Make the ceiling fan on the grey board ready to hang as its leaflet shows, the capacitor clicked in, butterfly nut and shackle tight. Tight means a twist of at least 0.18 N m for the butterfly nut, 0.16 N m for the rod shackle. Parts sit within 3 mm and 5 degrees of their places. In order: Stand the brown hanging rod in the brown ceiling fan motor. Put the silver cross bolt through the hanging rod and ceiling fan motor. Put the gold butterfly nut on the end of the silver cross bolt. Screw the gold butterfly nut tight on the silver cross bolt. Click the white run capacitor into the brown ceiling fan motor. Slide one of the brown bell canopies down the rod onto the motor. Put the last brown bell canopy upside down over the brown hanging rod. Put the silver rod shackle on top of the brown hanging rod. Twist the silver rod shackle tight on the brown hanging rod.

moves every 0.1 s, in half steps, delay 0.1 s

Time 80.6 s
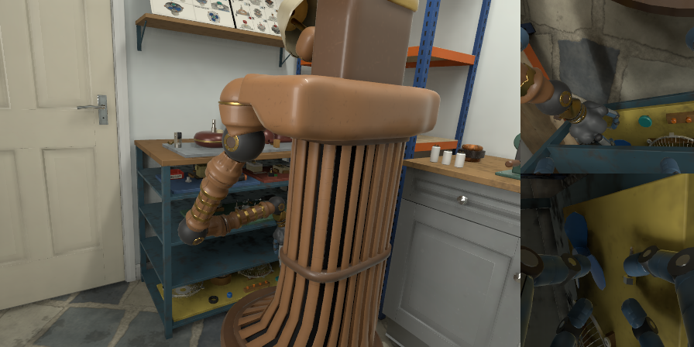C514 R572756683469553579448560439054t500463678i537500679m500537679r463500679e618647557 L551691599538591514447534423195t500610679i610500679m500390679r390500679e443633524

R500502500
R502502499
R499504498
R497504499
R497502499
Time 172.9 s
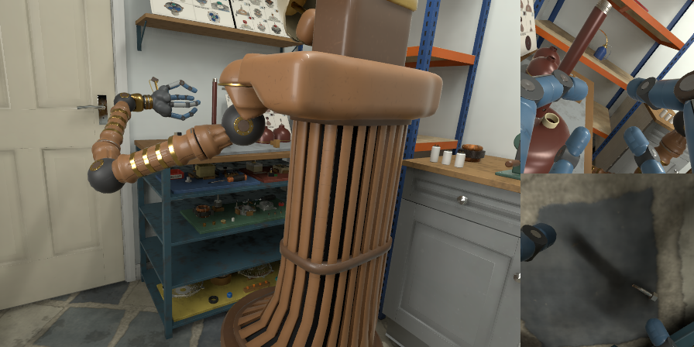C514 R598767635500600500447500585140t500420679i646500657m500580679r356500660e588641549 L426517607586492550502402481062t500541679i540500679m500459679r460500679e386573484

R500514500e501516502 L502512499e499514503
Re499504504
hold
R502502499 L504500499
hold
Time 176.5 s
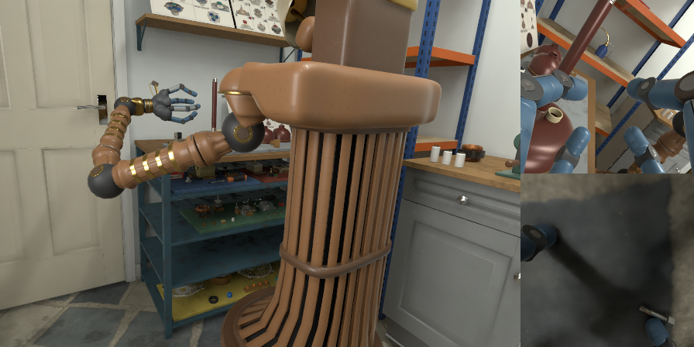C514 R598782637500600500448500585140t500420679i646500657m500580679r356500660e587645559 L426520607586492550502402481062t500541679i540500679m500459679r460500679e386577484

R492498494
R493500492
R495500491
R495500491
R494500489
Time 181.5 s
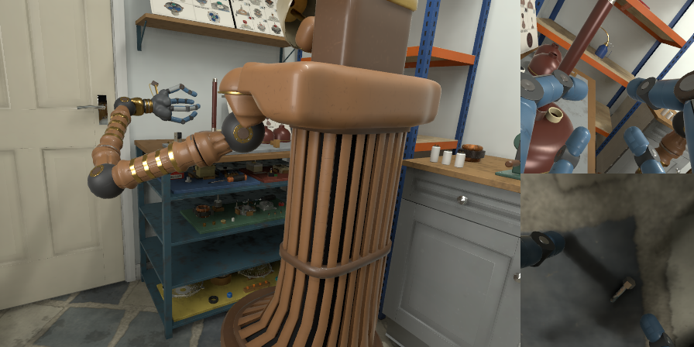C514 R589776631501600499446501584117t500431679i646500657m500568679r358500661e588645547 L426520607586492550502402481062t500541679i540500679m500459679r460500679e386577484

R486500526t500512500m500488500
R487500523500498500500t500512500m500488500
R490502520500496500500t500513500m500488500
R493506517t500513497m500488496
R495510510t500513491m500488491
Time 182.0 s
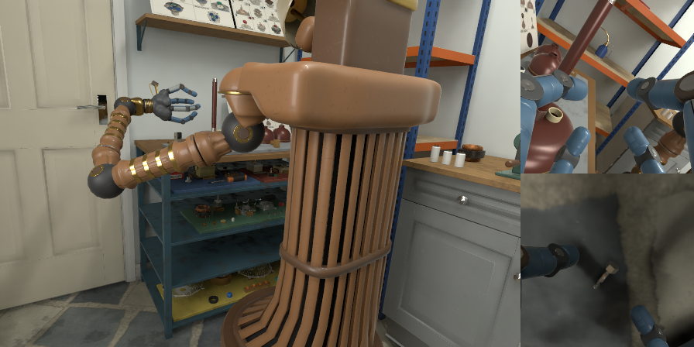C514 R586777637500600499444501583079t500450679i646500657m500550679r358500661e586645554 L426520607586492550502402481062t500541679i540500679m500459679r460500679e386577484

R497512505t500511488m500490489
R499512503t500512487m500489488
R498514501t500511492m500488492
R500514500t500508496m500488496
R499512498m500490499
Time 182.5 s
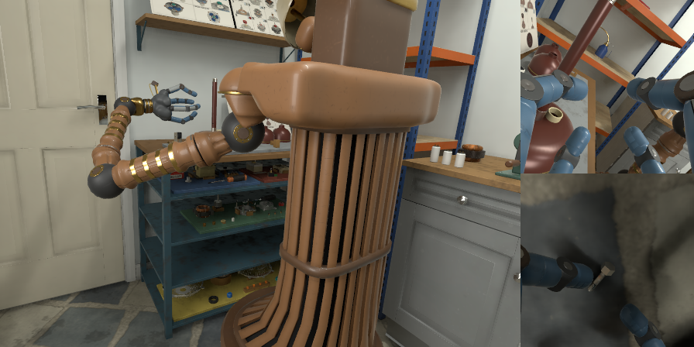C514 R585781638500600499444501583041t500470663i646500657m500531664r358500661e586645558 L426520607586492550502402481062t500541679i540500679m500459679r460500679e386577484

R500506500t500502500m500493500
R500502500t500503500m500494500
Rt500505500m500495499
Rt500506500
Rt500505500
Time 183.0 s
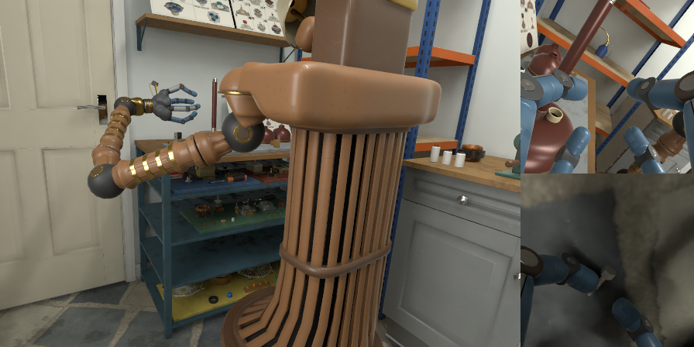C514 R585782638500600499444501583024t500476663i646500657m500520663r358500661e586645559 L426520607586492550502402481062t500541679i540500679m500459679r460500679e386577484

Rt500500499
R500498500500498500500t500502499i497500502m500495498r498500498
R500498500500496500500t500501500i499500500m499500500r496500496
R502498499500496500500t500503499i499500501m500498498r497500497
R504500499500494500500t500503499i495500504m500497498r501500500
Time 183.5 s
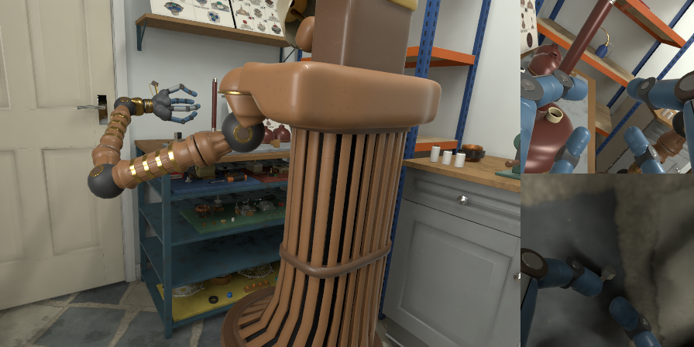C514 R585782638500600499443501582018t500480662i644500659m500518662r359500662e586645559 L426520607586492550502402481062t500541679i540500679m500459679r460500679e386577484

R503502497500494500500t500501501i501500499m500501501r495500496
R503502497500496500500t500500501m500502502r495500496
R503500497500496500500r496500496
R501500497500494500500r495500496
R501498497500494500500
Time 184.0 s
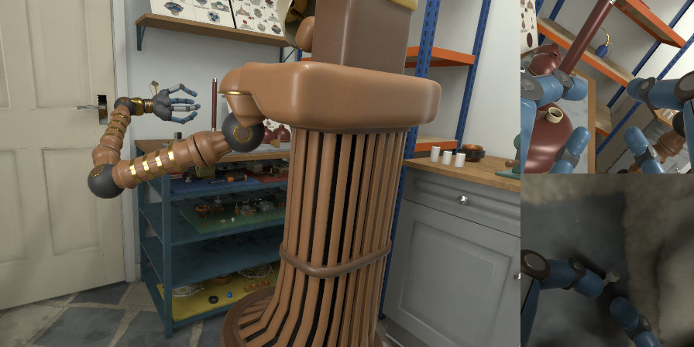C514 R586782638501600499439501579017t500481663i645500658m500518663r358500661e586645559 L426520607586492550502402481062t500541679i540500679m500459679r460500679e386577484

R503498497500494500500
hold
R501500497501496502500
R501500497500494500500
R501500497500494500500
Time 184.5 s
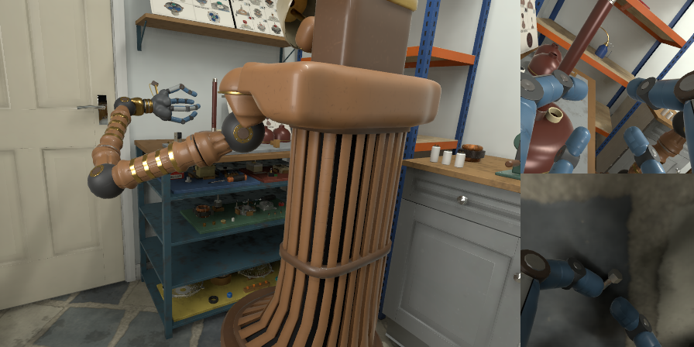C514 R586782637500600500435500576017t500481663i645500657m500518663r355500658e586645558 L426520607586492550502402481062t500541679i540500679m500459679r460500679e386577484

R501500497500494500500
R501500497500496500500
R502500499500496500500
R502502499500494500500
R502504499
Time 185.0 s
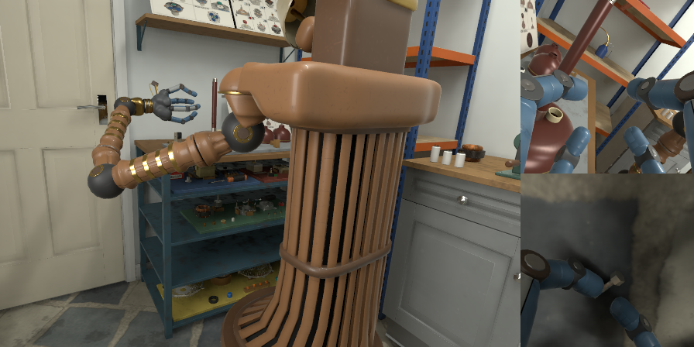C514 R587782637501600499431501572017t500481663i645500657m500518663r355500658e586645558 L426520607586492550502402481062t500541679i540500679m500459679r460500679e386577484

R502506499
R500508500
R500510500
R500510500
R500510500
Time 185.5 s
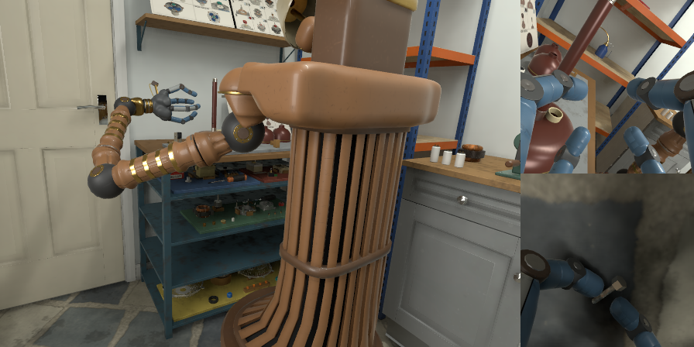C514 R587784636501600499430501572017t500481663i645500657m500518663r355500658e586645559 L426520607586492550502402481062t500541679i540500679m500459679r460500679e386577484

hold
R500502500
hold
hold
R500498500t500499500m500501500
R499498498t500496500m500504500
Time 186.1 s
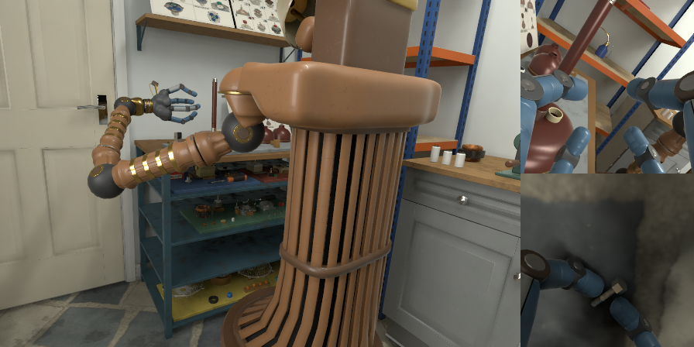C514 R587785637501600499430501572017t500481663i645500657m500518663r355500658e586645561 L426520607586492550502402481062t500541679i540500679m500459679r460500679e386577484

R497498497
R494498496
R491500492
R489500491
R490500495501502502500
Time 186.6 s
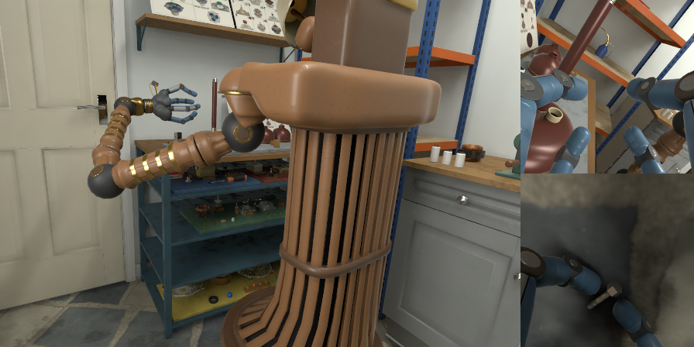C514 R585785635501600499430501572025t500477663i645500657m500522663r355500658e586645560 L426520607586492550502402481062t500541679i540500679m500459679r460500679e386577484

R492500496
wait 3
R500500500
hold
R500502500
hold
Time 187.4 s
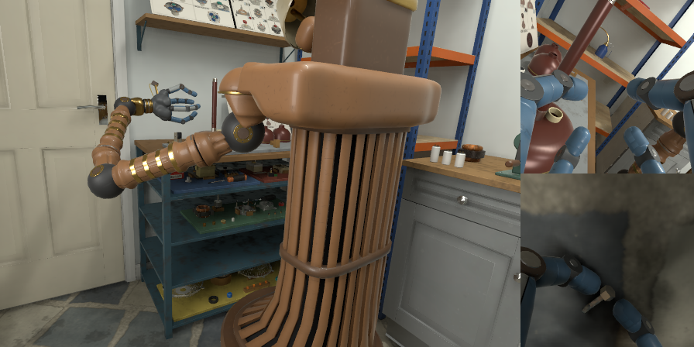C514 R584785634500600500431500572025t500477663i645500657m500522663r355500658e586645558 L426520607586492550502402481062t500541679i540500679m500459679r460500679e386577484

hold
R500502500
hold
R500502500
hold
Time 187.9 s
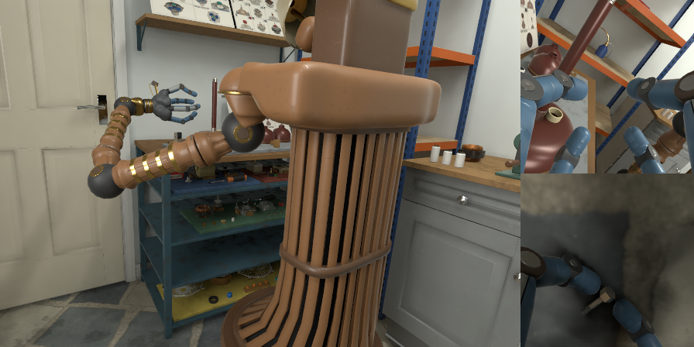C514 R584786634500600500431500572025t500477663i645500657m500522663r355500658e586645559 L426520607586492550502402481062t500541679i540500679m500459679r460500679e386577484

hold
hold
R500500500
R500502500
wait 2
R500500500
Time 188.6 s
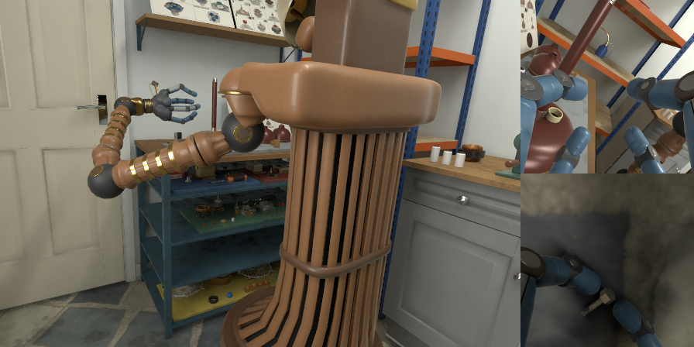C514 R584787634500600500431500572025t500477663i645500657m500522663r355500658e586645560 L426520607586492550502402481062t500541679i540500679m500459679r460500679e386577484

hold
hold
R500500500
hold
R503502501
hold
R500502500
hold
Rm500501501
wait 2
Rt500504501m500496501
hold
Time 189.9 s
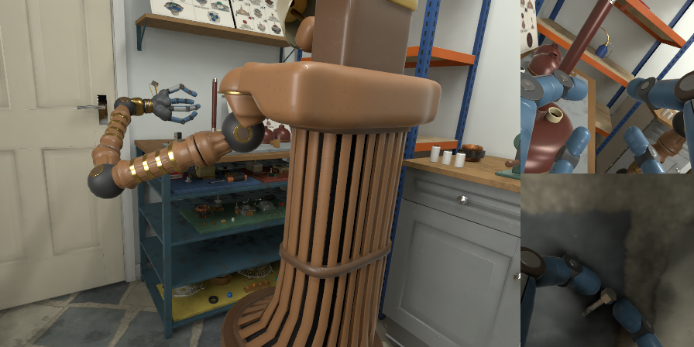C514 R584787635500600500431500572024t500478662i645500657m500522662r355500658e586645560 L426520607586492550502402481062t500541679i540500679m500459679r460500679e386577484

Rt500505500m500495500
Rt500505500m500495500
Rt500505500m500495500
Rt500505500m500495500
R501502497t500500499m500499499
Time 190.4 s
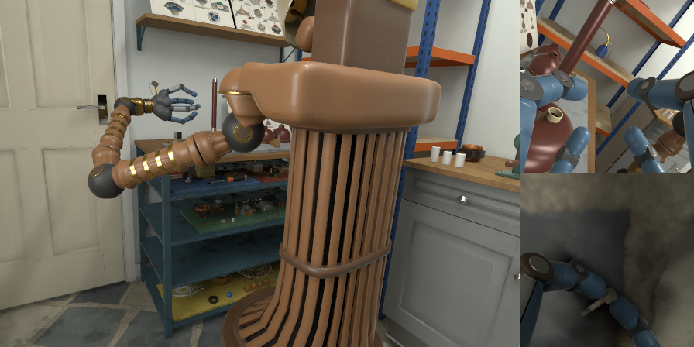C514 R584787635500600500431500572012t500485663i645500657m500516663r355500658e586645560 L426520607586492550502402481062t500541679i540500679m500459679r460500679e386577484

R501502497t500502498i498500502m500496497r503500502
Rt500502497i494500505m500495495r507500506
Rt500503498i492500506m500495497r508500506
Ri492500506r508500506
Ri492500506r508500506
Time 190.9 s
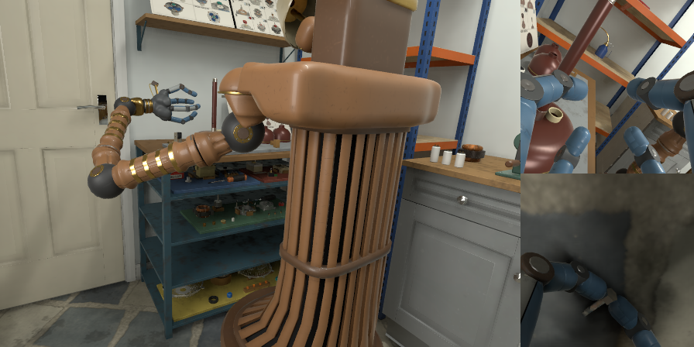C514 R584787635500600500431500572010t500485662i639500662m500516662r361500663e586645560 L426520607586492550502402481062t500541679i540500679m500459679r460500679e386577484

Ri493500505r508500506
R500500500i492500505r508500506
R500500500
R499498498i493500505r508500505
R501496497
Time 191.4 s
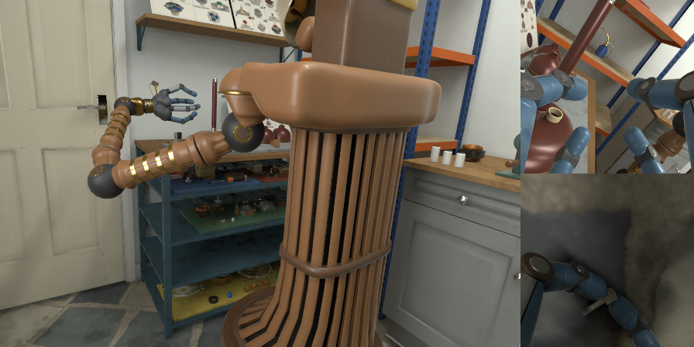C514 R584786635500600500431500572010t500485662i634500666m500516662r364500666e586645560 L426520607586492550502402481062t500541679i540500679m500459679r460500679e386577484

R502494499i494500504r508500505
R500490500i493500505r508500505
R498488501i493500504r508500505
R499488503i493500504r507500504
R501492502
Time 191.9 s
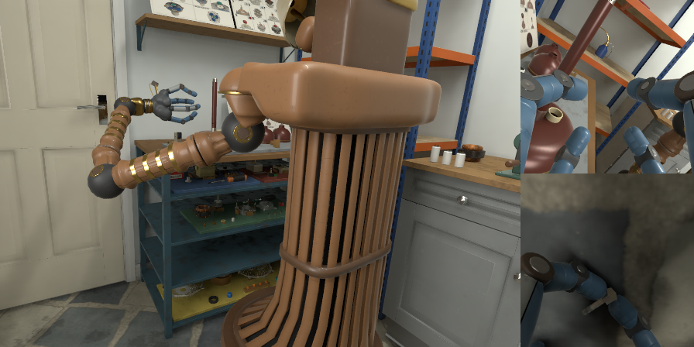C514 R584784635500600500431500572010t500485662i625500672m500516662r375500673e586645557 L426520607586492550502402481062t500541679i540500679m500459679r460500679e386577484

hold
R502498499
hold
hold
R499498498 L502498499
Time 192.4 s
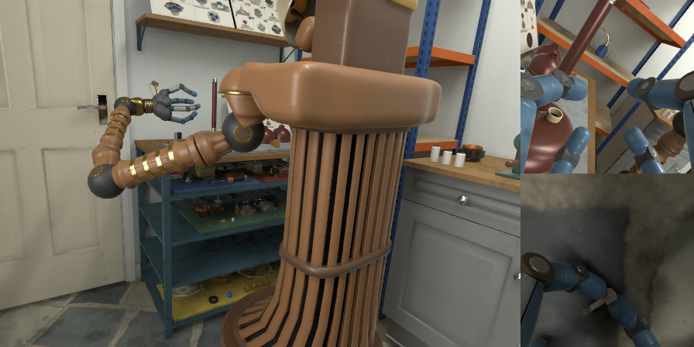C514 R584783635500600500431500572010t500485662i622500674m500516662r378500674e586645557 L426520607586492550502402481062t500541679i540500679m500459679r460500679e386577484

R500494500 L502492499
R500488500e499486504 L502486499e501486502
R500480500e498476507 L504480499e501478502
R498474501e498472507 L504474499e501474502
R500470500e499468504 L502468499e501470504
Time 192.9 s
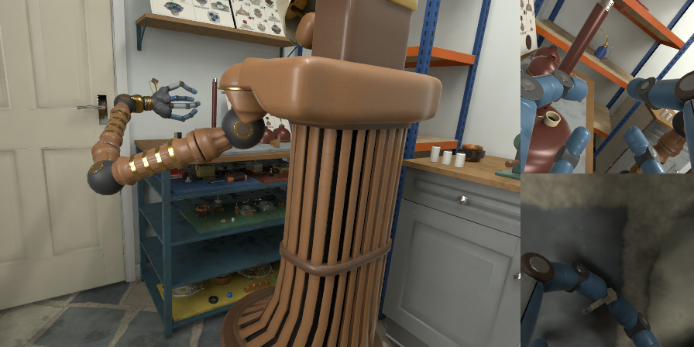C514 R584779635500600500431500572010t500485662i622500674m500516662r378500674e586642556 L426517607586492550502402481062t500541679i540500679m500459679r460500679e386574484

R500462500e499462504 L502460499e501462504
R500456500e501458502 L504456499e499458503
R502452499e501458497 L504450499e499454503
R502448499e500458494 L502446499e497452505
R500450500e501458496 L502450499e497454505
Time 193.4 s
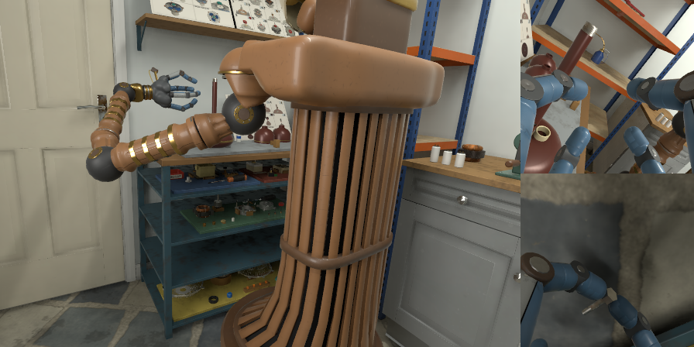C514 R584768635500600500431500572010t500485662i622500674m500516662r378500674e586632556 L426505607586492550502402481062t500541679i540500679m500459679r460500679e386563484

R500458500e499460504 L502456499e499458503
R500460500e499460504 L502456499e501460502
R501458502e499460503 L504456499e501460504
R500460500e499460504 L504460499e501462502
R500460500e499460504 L504460499e501460502
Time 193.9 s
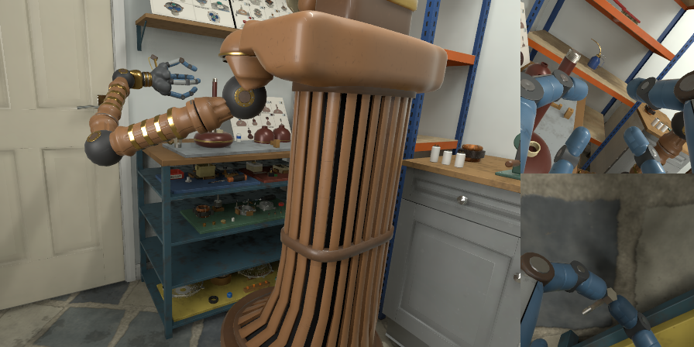C514 R584755635500600500431500572010t500485662i622500674m500516662r378500674e586620555 L426493607586492550502402481062t500541679i540500679m500459679r460500679e385551485

R500458500e501460502 L502458499e499458503
R500460500e499460504 L502458499e499460504
R500460500e499460503 L504456499e501460504
R500458500e499460503 L504458499e501460504
R500460500e499458504 L504460499e501460502
